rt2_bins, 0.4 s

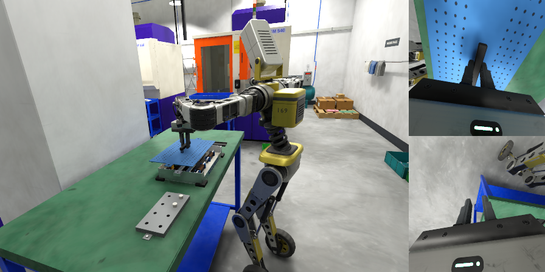R 300 -385 147, 0 0 -100, -68 73 0, 24. L 299 366 116, 1 1 -100, 95 31 1, 16. Base. Camera -376 1051 478, 60 -74 -32, -79 -61 -5

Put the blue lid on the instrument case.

0 128 128 128 128 128 128 199 112 114 116 127 128 129 255 128 128 128
